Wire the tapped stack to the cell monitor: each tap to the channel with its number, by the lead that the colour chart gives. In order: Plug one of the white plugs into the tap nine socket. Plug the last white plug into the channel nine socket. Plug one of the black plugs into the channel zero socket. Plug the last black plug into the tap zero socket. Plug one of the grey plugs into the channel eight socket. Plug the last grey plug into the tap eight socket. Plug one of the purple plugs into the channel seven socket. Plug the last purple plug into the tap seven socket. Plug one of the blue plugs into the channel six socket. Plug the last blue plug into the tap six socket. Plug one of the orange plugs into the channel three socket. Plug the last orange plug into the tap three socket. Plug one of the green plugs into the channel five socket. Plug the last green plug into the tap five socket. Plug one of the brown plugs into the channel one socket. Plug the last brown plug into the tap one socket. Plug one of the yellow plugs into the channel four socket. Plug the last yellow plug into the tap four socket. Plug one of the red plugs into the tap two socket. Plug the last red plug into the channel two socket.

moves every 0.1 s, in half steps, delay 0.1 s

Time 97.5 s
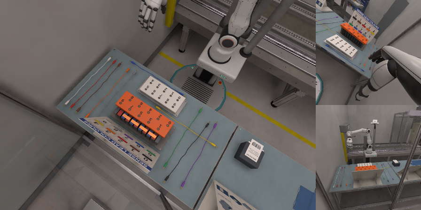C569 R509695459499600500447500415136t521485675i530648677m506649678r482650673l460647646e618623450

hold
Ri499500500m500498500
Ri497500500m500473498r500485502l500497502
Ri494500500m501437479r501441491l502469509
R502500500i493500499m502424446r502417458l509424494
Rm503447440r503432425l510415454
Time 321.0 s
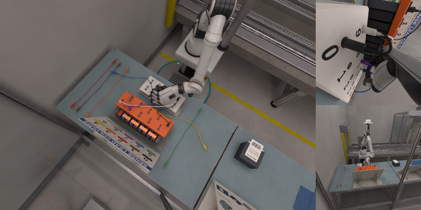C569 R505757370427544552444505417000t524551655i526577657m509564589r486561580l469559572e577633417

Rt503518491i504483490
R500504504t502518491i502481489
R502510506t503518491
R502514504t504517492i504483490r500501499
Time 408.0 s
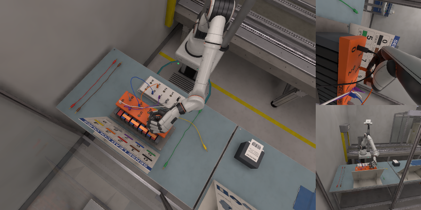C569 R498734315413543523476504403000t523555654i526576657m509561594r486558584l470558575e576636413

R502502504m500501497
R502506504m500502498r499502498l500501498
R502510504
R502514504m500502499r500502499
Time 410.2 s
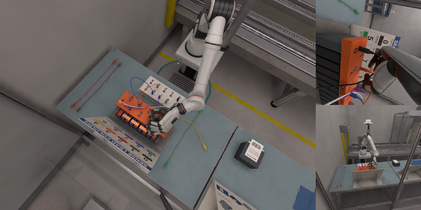C569 R499735315413543524476504403015t524541655i524592657m509562602r486557593l469556582e576636412

Ri500499500m500500502
Ri500499500m500499502
Rl501499501
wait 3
R500496504
hold
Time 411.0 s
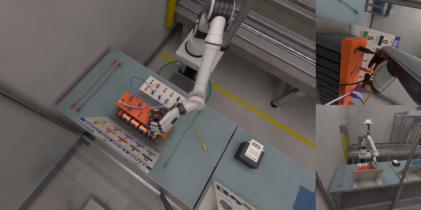C569 R499735315413543524476504403013t524543655i524591657m509562605r486557594l470555585e576636412

R498496504
R498496504
hold
R500498504
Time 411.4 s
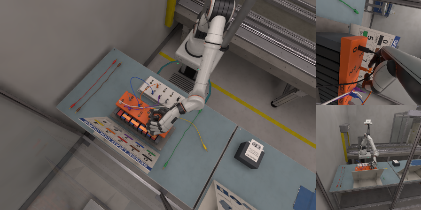C569 R499734316413543524476504403013t524543655i524591657m509562605r486557594l470555585e576636413

hold
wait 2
Rt500502500i500497500
Rt500504500i501495500
Rt500504500i501495500
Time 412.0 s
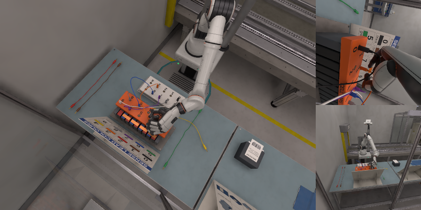C569 R499734316413543524476504403011t524544655i525590657m509562605r486557594l470555585e576636413

Rt500503500i501495500
Rt500503500i500495500
Ri500495500
Rt500503500i500494500
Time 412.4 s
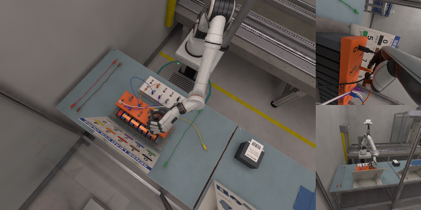C569 R499734316413543524476504403004t524548655i525583657m509562605r486557594l470555585e576636413

Rt500504500i501494500
Rt500504500i501494500
Rt500504499i500499499
R500498504t500504500
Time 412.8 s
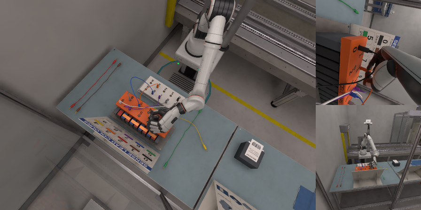C569 R499734316413543523476504403000t524552655i526578658m509562605r486557594l470555585e576636413

Rt500504500
Rt500499500
Rt501504497i501493496m500500498r500501498l500501498
Rt502511494i503487493m500499495r500500496l501500496
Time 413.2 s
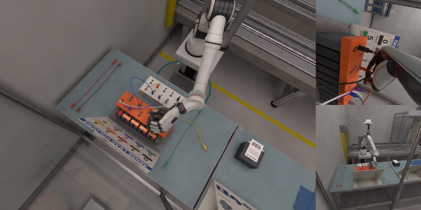C569 R499734316413543524476504403000t524554655i526579657m509562606r486557594l470555585e576636413

Rt503517491i504482490r500500496l501501496
Rm500500495r500500496l501501496
Rm500500495r500500496l501501496
Rt502517491i504482489r500500496
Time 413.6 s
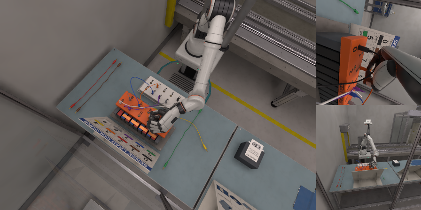C569 R499734316413543524476504403000t525555654i526578658m509562598r486557588l470557579e576636413

Rm500500496r500501496l500501497
Rm500500496r499501496l500501497
hold
R500504502i504481488m500501496r499501497l500501497
